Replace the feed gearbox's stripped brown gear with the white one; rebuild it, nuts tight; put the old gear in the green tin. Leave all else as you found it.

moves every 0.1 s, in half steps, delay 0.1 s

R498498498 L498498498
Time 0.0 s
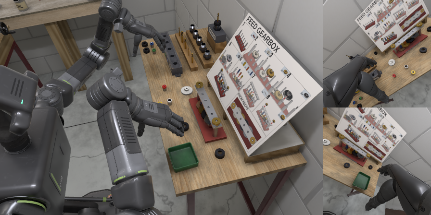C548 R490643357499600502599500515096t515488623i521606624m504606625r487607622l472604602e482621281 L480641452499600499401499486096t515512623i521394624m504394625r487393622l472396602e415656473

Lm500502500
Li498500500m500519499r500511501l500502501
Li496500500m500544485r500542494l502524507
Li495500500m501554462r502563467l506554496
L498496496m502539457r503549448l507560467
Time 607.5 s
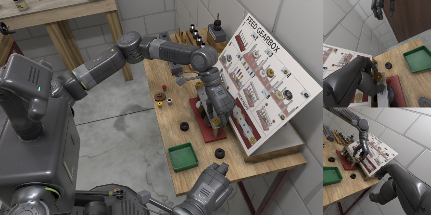C548 R525654319529586541554450568051t515514624i523579626m506579625r490540566l479539559e454650224 L536668381499600500452499587026t515482624i515425625m506456571r490459561l478460555e463631448

L496496500r500500502
hold
Lr500501501
hold
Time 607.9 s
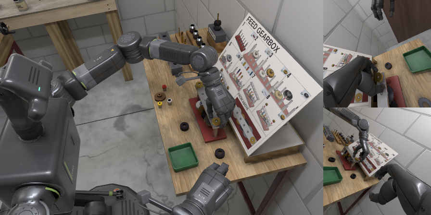C548 R525654319529586541554450568051t515514624i523579626m506579625r490540566l479539559e454650224 L535668380499600500452499587026t515482624i515425625m506457574r490459566l479461560e463631448

Lr500501501
hold
L498494502
L498488502
L498482502
L498484502
L498484502
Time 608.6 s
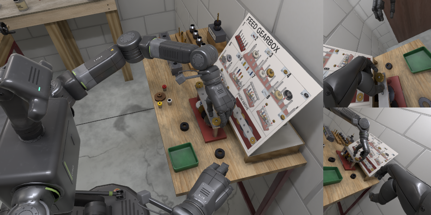C548 R525654319529586541554450568051t515514624i523579626m506579625r490540566l479539559e454650224 L536666381499600500452499587026t515482624i515425625m506457574r490460566l479461560e463630448

L496476502
L493468507
L483468519
L471476534500498500500
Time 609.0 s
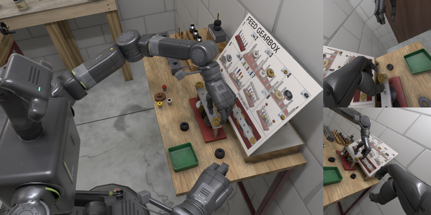C548 R525654319529586541554450568051t515514624i523579626m506579625r490540566l479539559e454650224 L535661381499600500452499587026t515482624i515425625m506457574r490460566l479461560e463628447

L460486547500492500500e464490549
L452492556500486500500e453492560
L451496560500484500500e447498562
L453500562500482500500e446502558
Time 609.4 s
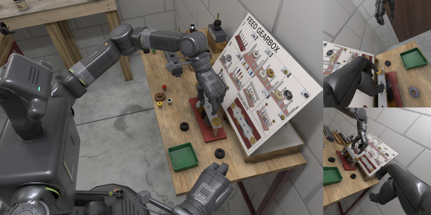C548 R525654319529586541554450568051t515514624i523579626m506579625r490540566l479539559e454650224 L528658390499600500447499585026t515482624i515425625m506457574r490460566l479461560e455626457

L453498560500480500500e442498555
L449500560500480502500
L449500560500480500500
L451500560500480500500
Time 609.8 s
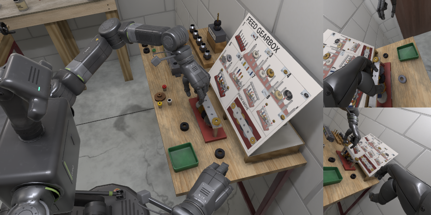C548 R525654319529586541554450568051t515514624i523579626m506579625r490540566l479539559e454650224 L517658402499600500435499576026t515482624i515425625m506457574r490460566l479461560e442626469

L448498558500480500500
L446498556500480502500
L444498559500480502500
L447500560500480500500e428512532
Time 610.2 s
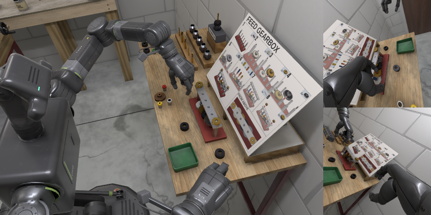C548 R525654319529586541554450568051t515514624i523579626m506579625r490540566l479539559e454650224 L508659413499600500426500567026t515482624i515425625m506457574r490460566l479461560e428629478

L449504560500480500500
L452512556500480502500
L454524552500480502500
L456532548502482500500
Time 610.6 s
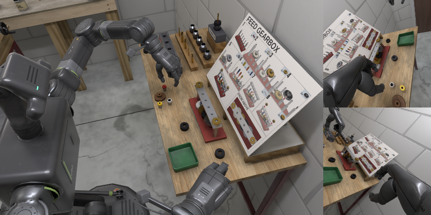C548 R525654319530586541554450568051t515514624i523579626m506579625r490540566l479539559e454650224 L497660425499600499416500555026t515482624i515425625m506457574r490460566l479461560e413633484

L459532541502488500500
L467526535
L474520528500498502500
L482516522
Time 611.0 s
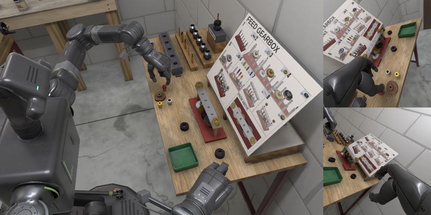C548 R525654319529586541554450568051t515514624i523579626m506579625r490540566l479539559e454650224 L487667436499600500411499545026t515482624i515425625m506457574r490460566l479461560e400639486

L487510513
L490506505
hold
L498498500
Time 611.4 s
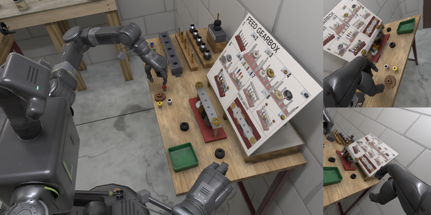C548 R525654319529586541554450568051t515514624i523579626m506579625r490540566l479539559e454650224 L484670439498600500410499545026t515482624i515425625m506457574r490460566l479461560e396641487

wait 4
L498498498
hold
hold
hold
Lt500501501i501497501m500500502
Lt500509502i502489502m499498516
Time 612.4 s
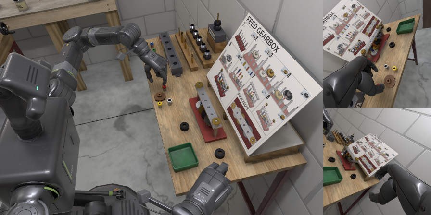C548 R525654319529586541554450568051t515514624i523579626m506579625r490540566l479539559e454650224 L484670439498600500411499545026t515482624i515425625m506457574r490460566l479461560e396641487

Lt500520501i504478501m498484537
Lt500525498i506478499m499452545
Lt500520497i506483497m501442531
Li505491498m502457512
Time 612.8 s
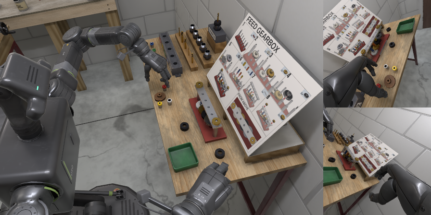C548 R525654319529586541554450568051t515514624i523579626m506579625r490540566l479539559e454650224 L484670439498600500410499545077t515505625i520400626m504425621r490460566l479461560e396641487

Lm501480501
hold
hold
L500502498t500498500i500505501m500501499
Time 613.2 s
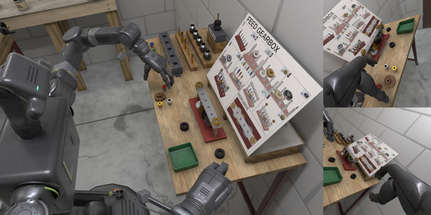C548 R525654319529586541554450568051t515514624i523579626m506579625r490540566l479539559e454650224 L484670439498600500410499545096t515512623i524394624m506394626r490460566l479461560e396641487

L500508498t500493501i500510501m500507500
L498516498t500488501i500514501m500512500
L496522498t500485501i500512500m500513500
L496526498t500487500i500511500m500512500
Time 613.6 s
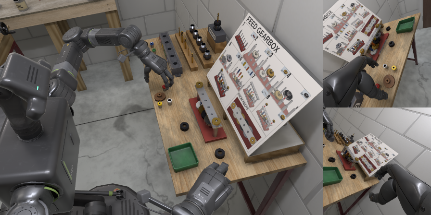C548 R525654319529586541554450568051t515514624i523579626m506579625r490540566l479539559e454650224 L484673439498600500410499545081t515502624i524407626m506404625r490460566l479461560e395642487

L498526498t500488500i500511500m500512500
L500526498t500487500i500511500m500512500
L498526500t500487500i500512500m500512500
L498520502t500490500i500507500m500512500
